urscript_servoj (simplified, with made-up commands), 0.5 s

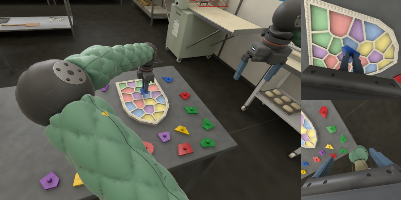R joints 101 18 -65 101 -73 115 -91, 638 68 307, 0 0 -100, 0 -100 0, 110. L joints -46 134 35 90 120 -72 -45, 833 452 70, -1 0 -100, -94 -34 1, 13. Torso joints 530. Base. Camera 177 482 615, 72 -7 -69, -3 -100 8
right: servoj([1.7697, 0.3206, -1.1342, 1.7604, -1.2732, 2.0117, -1.5938])
right: rq_move(0)
left: servoj([-0.8108, 2.3328, 0.6086, 1.5736, 2.0872, -1.2543, -0.7937])
left: rq_move(225)
set_torso([0.530])
set_base([0.000, 0.000, 0.0000])

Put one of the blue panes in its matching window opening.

right: servoj([1.7703, 0.3201, -1.1338, 1.7618, -1.2725, 2.0115, -1.5920])
left: servoj([-0.8576, 2.3520, 0.6165, 1.5735, 2.0704, -1.2069, -0.8062])
left: rq_move(233)
set_base([0.000, 0.000, -0.0001])
